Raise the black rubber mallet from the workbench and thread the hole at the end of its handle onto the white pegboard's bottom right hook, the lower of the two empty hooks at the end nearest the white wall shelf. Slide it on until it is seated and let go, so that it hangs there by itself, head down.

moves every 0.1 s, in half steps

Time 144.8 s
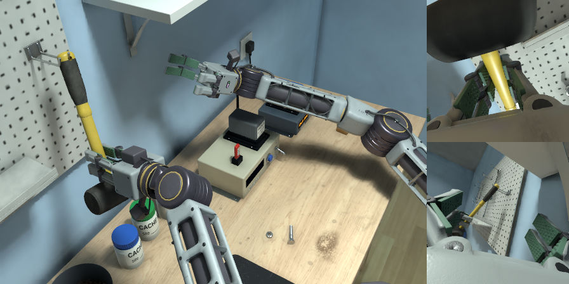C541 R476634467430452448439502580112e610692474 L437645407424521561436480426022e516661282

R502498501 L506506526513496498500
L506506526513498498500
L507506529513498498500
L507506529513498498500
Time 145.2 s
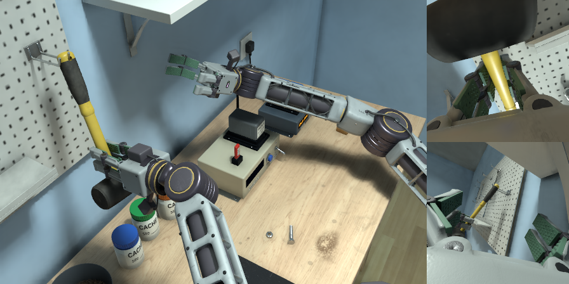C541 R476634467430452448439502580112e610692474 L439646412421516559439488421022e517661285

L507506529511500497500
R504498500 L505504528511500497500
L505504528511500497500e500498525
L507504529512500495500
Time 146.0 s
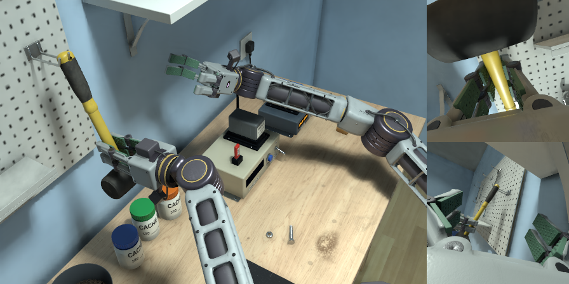C541 R476634467430452448439502580112e610692474 L440648419418510556444500417022e517660292

hold
hold
L500502509
hold
L500500504499506497500
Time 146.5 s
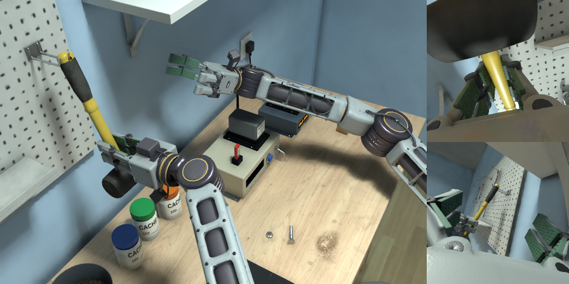C541 R476634467430452448439502580112e610692474 L441648419418510556444501417022e517660292

L502498501
L501496498
L502496497499506497500
hold
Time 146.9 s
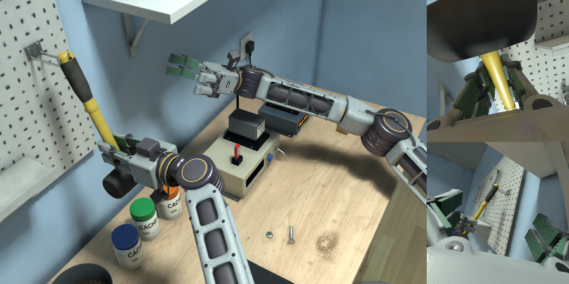C541 R476634468430452448439502580112e610692474 L441648419419512557443501418022e517660291

L499496502
L496498503
L496498503
L494498503502502501500
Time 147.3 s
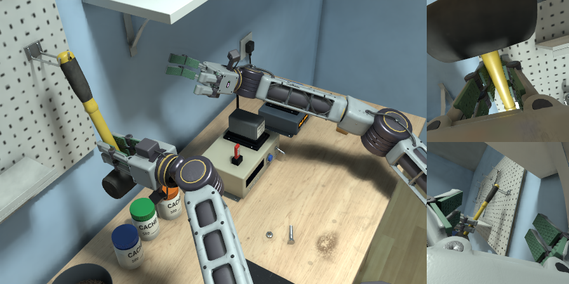C541 R476634467430452448439502580112e610692474 L441648419419511558442501419022e516660291

L492498507
L489500508502502501500
L489500508502502501500
L489500508502500501500
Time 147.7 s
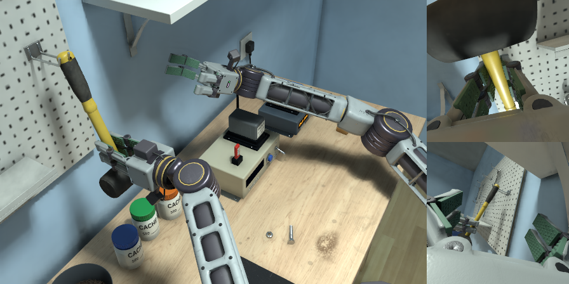C541 R476634467430452448439502580112e610692474 L439648420419508558441501419022e516661291

L489500508502500501500
L489500508502500501500
L488500509502500501500
L485502510503500504500
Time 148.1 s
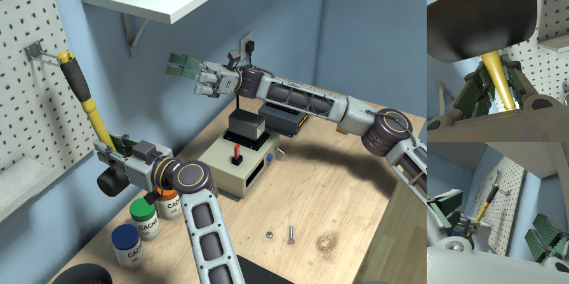C541 R476634467430452448439502580112e610692474 L438649421419504558442501419022e515662292

L483502509503500504500
L483502509503502504500
L484502507
L488500505500500500500
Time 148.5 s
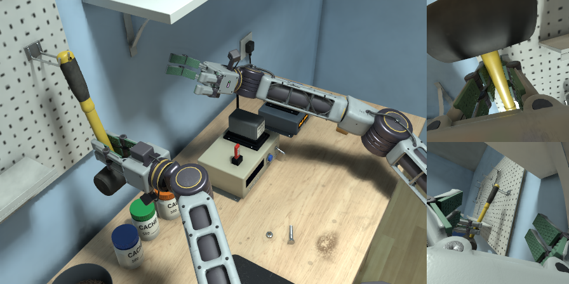C541 R476634467430452448439502580112e610692474 L437649422419501559441501419022e514663293

L491500504500500500500
L491500504
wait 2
L494500503
L495500502
L497500501
L500500500499500497500
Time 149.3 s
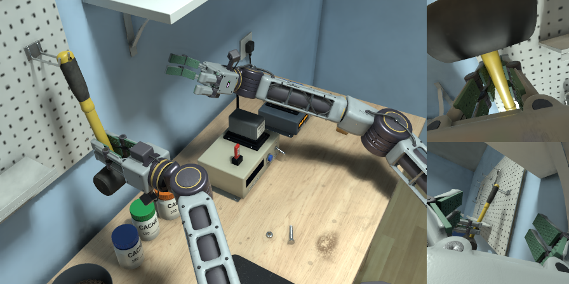C541 R476634468430452448439502580112e610693474 L436649422419501559441501419022e513663293

L501500498
L501500498
L499500502
L496502503500500500500
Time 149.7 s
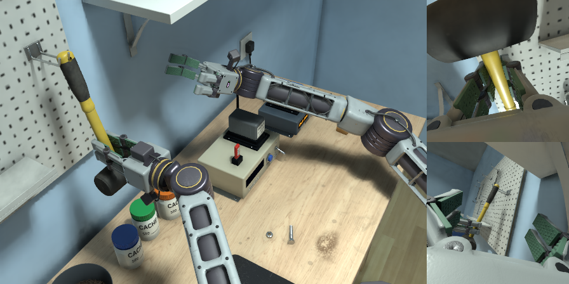C541 R476634468430452448439502580112e610692474 L437649422419501559441501419022e514663293

L495502504
L493504505500500500500
L493504505500500500500
L493504505500500500500
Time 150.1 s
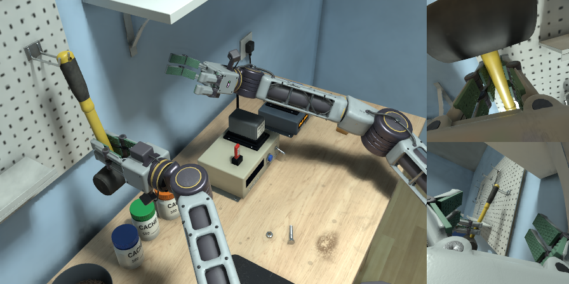C541 R476634468430452448439502580112e610692474 L436649422419500558442501419022e513663293

L491504504500500500500
L490504506500500500500
hold
hold
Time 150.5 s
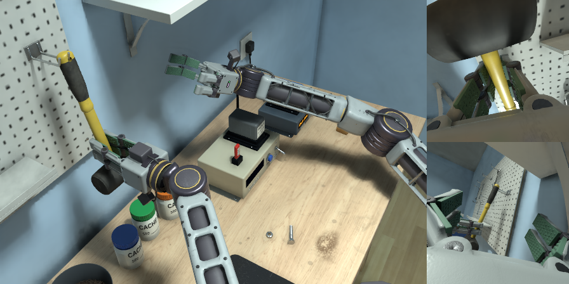C541 R476634468430452448439502580112e610692474 L435649423419498558442501419022e513664294

hold
L497502501
L500502500497500496500
L504502497
L505500496496500495500
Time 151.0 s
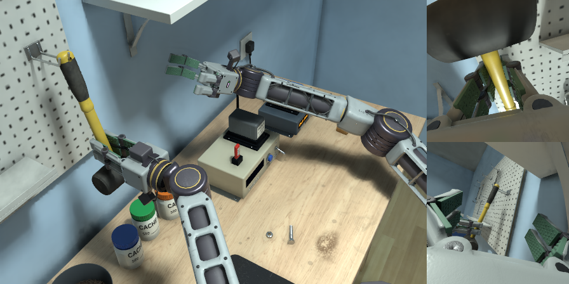C541 R476634468430452448439502580112e610692474 L436649422419499558442501419022e513664293

L505500496
L504500497497500496500
L504500497
L503500499
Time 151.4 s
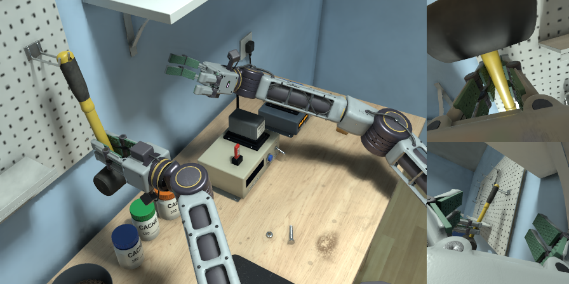C541 R476634468430452448439502580112e610692474 L436649422419502558442501419022e514663293

hold
L499500502
hold
L497502501
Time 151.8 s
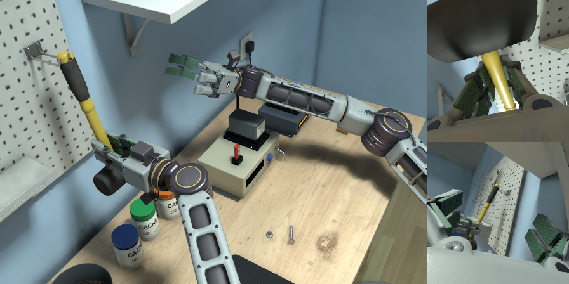C541 R476634468430452448439502580112e610692474 L436649422419501558442501419022e514663293

hold
L497502501
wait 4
L500502500499500497500
hold
L500504500
hold
L500504500498500499500
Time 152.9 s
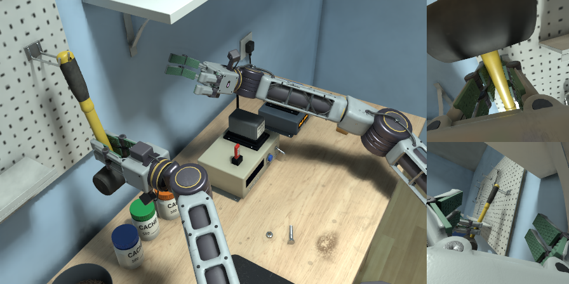C541 R476634468430452448439502580112e610692474 L436649422419501558442501419022e513663293

hold
L500504500
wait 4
L501504498499500497500
L501502498
hold
L500502500497500496500
hold
hold
L500500500
hold
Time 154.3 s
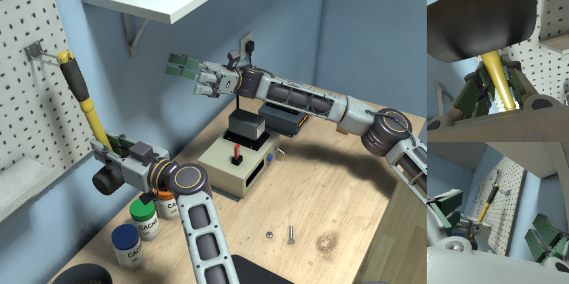C541 R476634468430452448439502580112e610692474 L436649422419501558442501419022e513664293

hold
L501500498497500494500
hold
hold
hold
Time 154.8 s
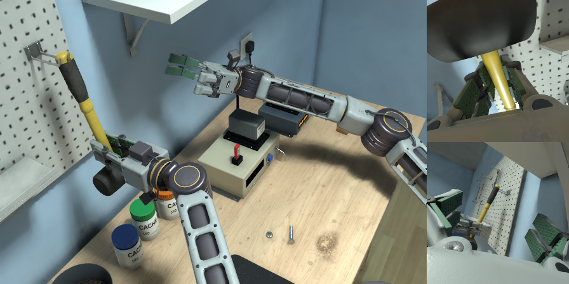C541 R476634468430452448439502580112e610692474 L436650422419502558442501419022e513663293

hold
L499496502498500499500
L495496504499500502500
L493496505501500503500
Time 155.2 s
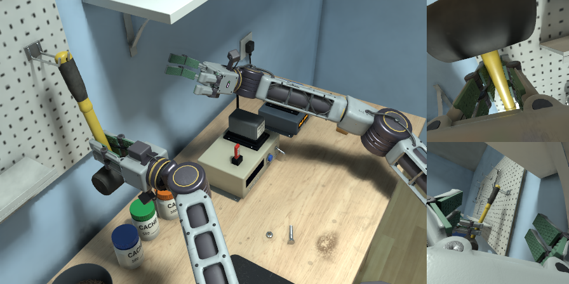C541 R476634468430452448439502580112e610692474 L435650423419502558442501419022e513663294

L494496503503500504500
L495496504503500504500
L496496503
L495496504501500503500
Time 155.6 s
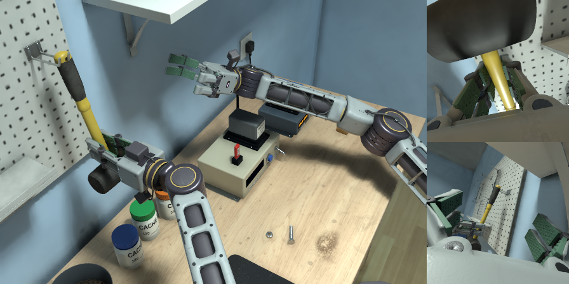C541 R476634468430452448439502580112e610692474 L433650424419499558442500419022e512665296

L493496505503500504500e496504519
L492498507504500505500e496506519
L490496506503500506500
L490496506503500506500
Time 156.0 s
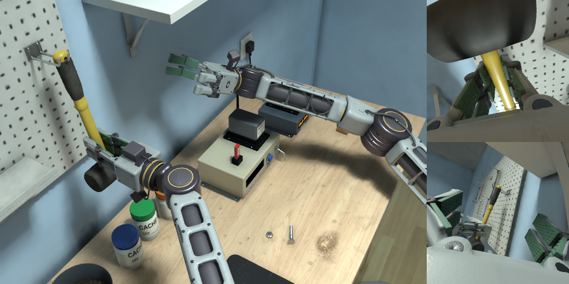C541 R476634468430452448439502580112e611692474 L431651426419494558442500419022e512666298

L491498504503500504500
L491496504503500504500
L491496504503500504500
L493496505503500504500
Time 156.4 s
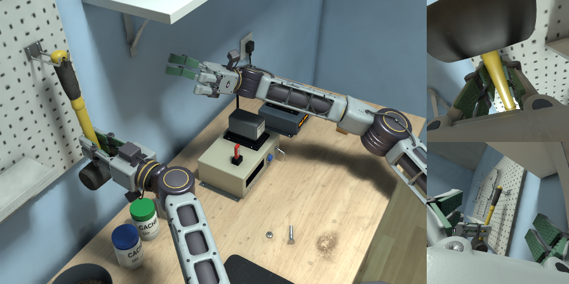C541 R476634468430452448439502580112e611692474 L428651427419491558442500419022e510667300

L496494503503500504500
L499494502
hold
L504494497502500501500
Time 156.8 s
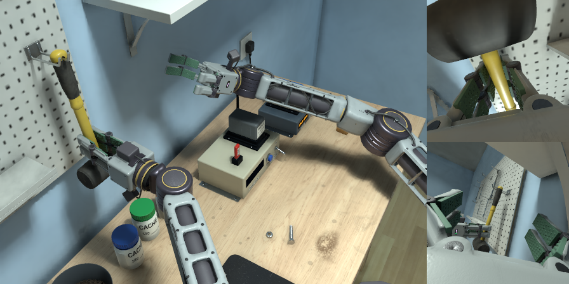C541 R476634468430452448439502580112e611692474 L427651428419490558442500419022e510668301

hold
hold
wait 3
L501494498
hold
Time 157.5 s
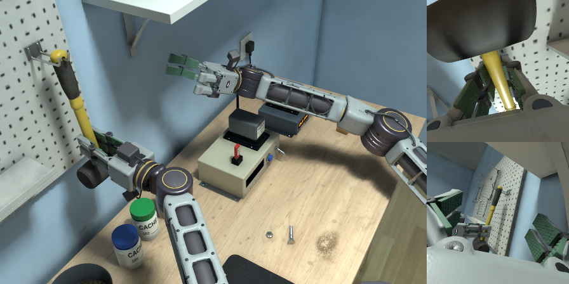C541 R476634468430452448439502580112e611692474 L427651428419489558442500419022e510668301

L503494499
hold
hold
L501494498501500503500
L497496501
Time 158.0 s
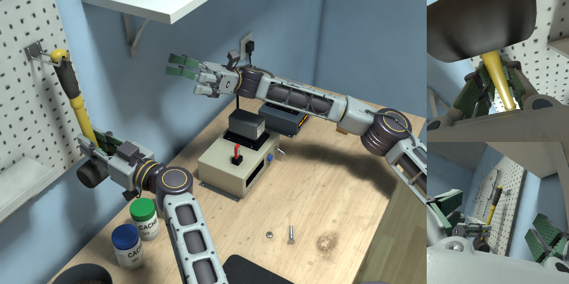C541 R476634468430452448439502580112e611692475 L427651429419489558442500419022e510668301

L495498502
L495496504
L495494504
L494494503502500501500
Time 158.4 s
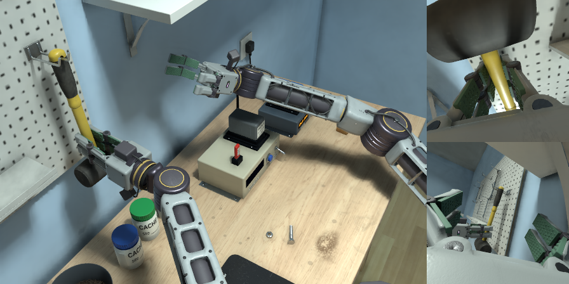C541 R476634468430452448439502580112e611692474 L425651430419488558442500419022e509669303

L491496504
L493498505501500503500
L493496505
L493494505
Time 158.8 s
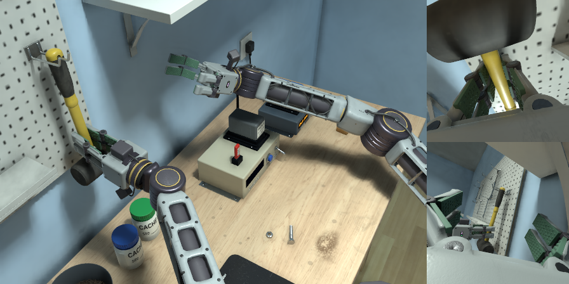C541 R476634468430452448439502580112e611692474 L423651431419487557442500418022e509671305

L492494507
L492496507502500501500
L493496505
L491496504501500503500
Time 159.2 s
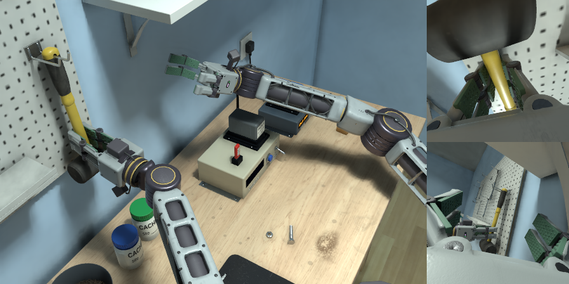C541 R476634468430452448439502580112e611692475 L420651433419486557442500419022e508672308

L494494503
L495496502
L496496503
L497496501
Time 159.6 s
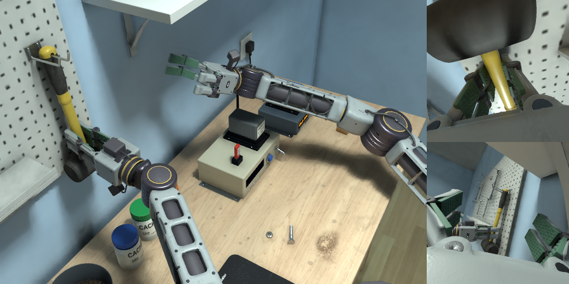C541 R476634468430452448439502580112e611692475 L418651434419486557442500419022e508672310

L500496500502500501500
hold
hold
hold
L501494498
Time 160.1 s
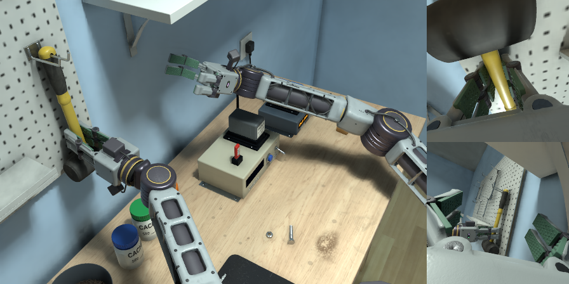C541 R476634468430452448439502580112e611692475 L418652435419485557442500419022e508673311

hold
L498496499501500503500
L498496499
L500496500
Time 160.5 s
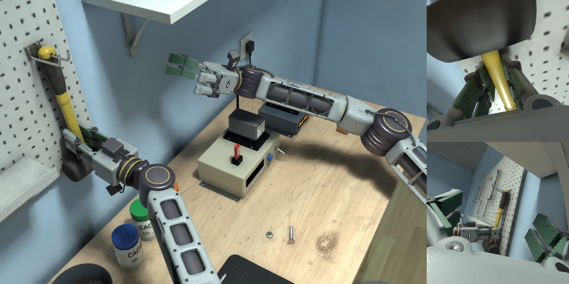C541 R476634468430452448439502580112e611692475 L417652435420484557442500418022e508674311

L500494500502500501500
L500496500
L501498498
L503498499
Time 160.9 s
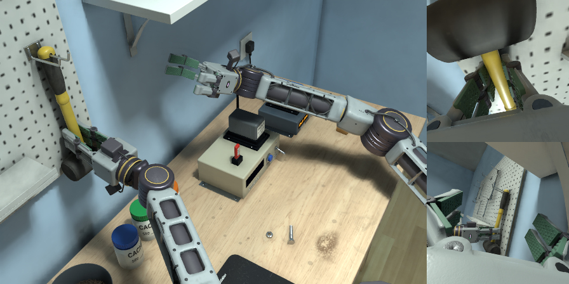C541 R476634468430452448439502580112e611692475 L417652435420484557442500419022e507674312

L503498499
L503498499
L501498498499500502500
hold
hold
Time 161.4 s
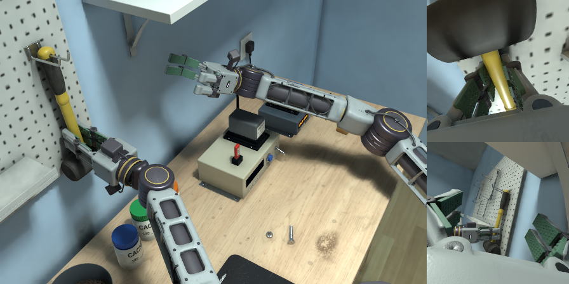C541 R476634468430452448439502580112e611692475 L417652435420483557442500418022e507674312

L504500497500500500540
L503500499500500500540
L503500499500500500540
L502498497501500503535
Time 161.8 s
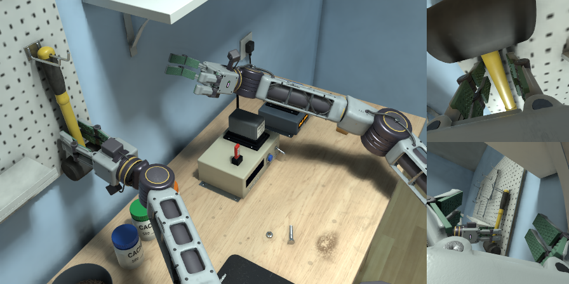C541 R476634468430452448439502580112e611692474 L417652436419484557442500418050e507674312

hold
L501498498500500500500
L501496498
hold
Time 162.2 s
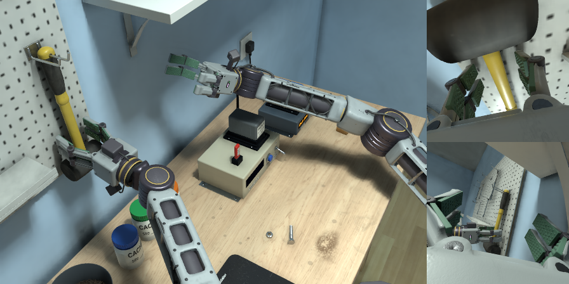C541 R476634468430452448439502580112e610692474 L417652436420483557442500418067e507675312

L502496497
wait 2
L508496493500500500540
L514496487499500497540
L524496482497500496540
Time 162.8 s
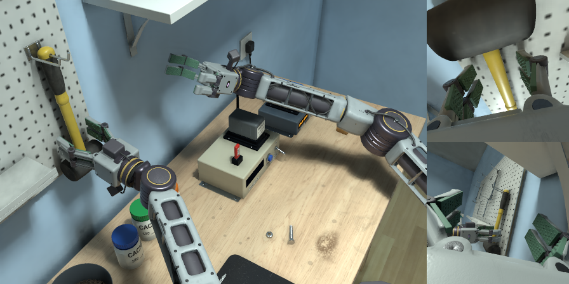C541 R476634468430452448439502580112e610692474 L418652435420484557442500418078e507674310

L532494477497500496534
L538492473496500495500e510478471
L542494471495500493500e513474468
L545494468494500490500
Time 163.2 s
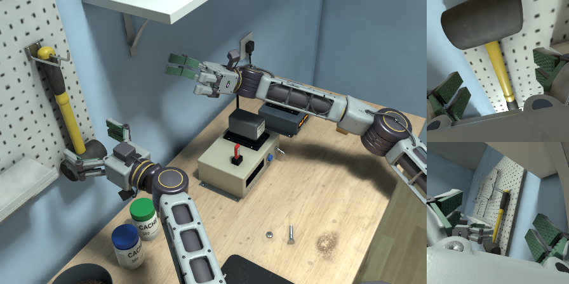C541 R476634468430452448439502580112e611692475 L424652430419488557442500418112e509669302

L545494468494500490500
L544492467494500490500
L545492466492500489500
L546492467492500489500
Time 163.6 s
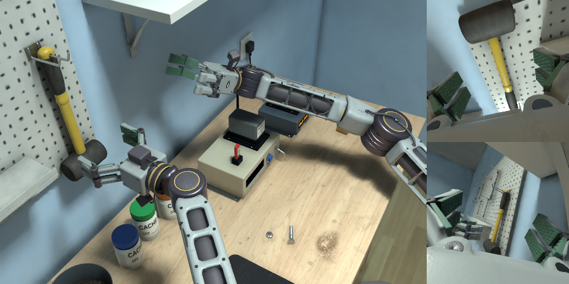C541 R476634468430452448439502580112e610692474 L434651423419496558442501418112e513664293

L545492468492500489500
L545492468491500488500
L544492467491500488500
L544490467492500486500e520484477
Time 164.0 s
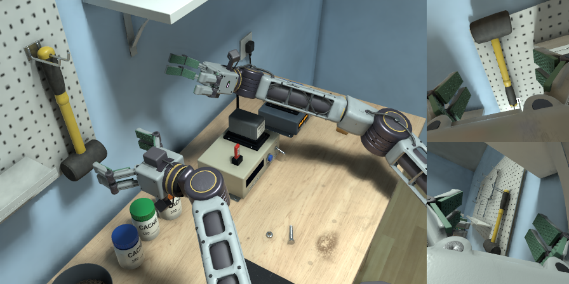C541 R476634468430452448439502580112e610692474 L445650416419507558442500419112e516661285

L542490466492500486500
L540490470491500488500
L533490475492500489500
L524492482495500493500
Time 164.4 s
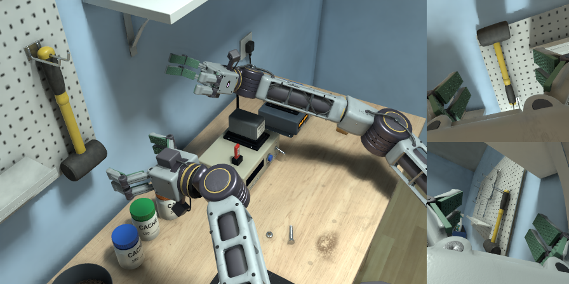C541 R476634468430452448439502580112e610693474 L452649410420517557442501419112e520659280

L517494487497500494500
L508498493
hold
hold
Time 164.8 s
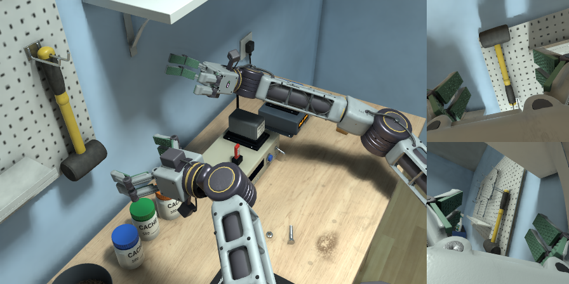C541 R476634468430452448439502580112e610693474 L455648408421521557442501419112e520658279

hold
hold
hold
hold
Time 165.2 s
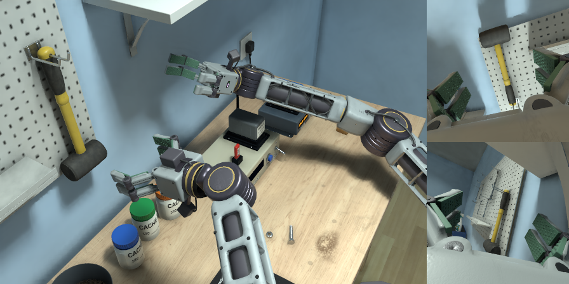C541 R476634468430452448439502580112e610693474 L455648408421521557442501419112e520658279

hold
hold
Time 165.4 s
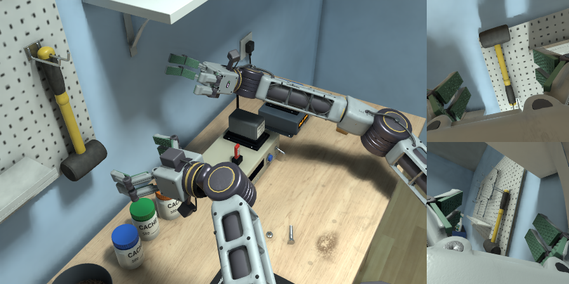C541 R476634468430452448439502580112e610693474 L455648408421521557442501419112e520658279

hold
hold
hold
hold
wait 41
done
